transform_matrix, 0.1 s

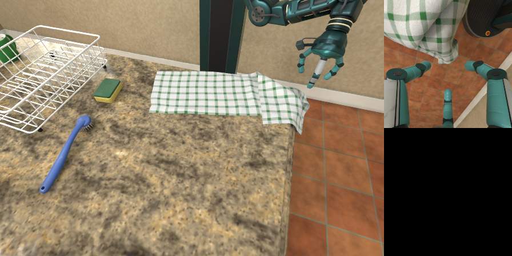R 306 434 38, 1 1 -100, -99 17 0, 79, tips 0 -48 152, 41 24 152, -41 24 153. Camera 988 247 498, -57 -24 -79, -34 94 -4
matrix: -0.166 -0.986 0.006 0.306 -0.986 0.166 0.010 0.434 -0.010 -0.004 -1.000 0.038; gripper: 0.079; thumb: 0.000 -0.048 0.152; index: 0.041 0.024 0.152; middle: -0.041 0.024 0.153

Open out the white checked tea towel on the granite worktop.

matrix: -0.196 -0.980 0.032 0.320 -0.979 0.197 0.058 0.417 -0.063 -0.020 -0.998 0.060; index: 0.042 0.024 0.152; middle: -0.042 0.024 0.152
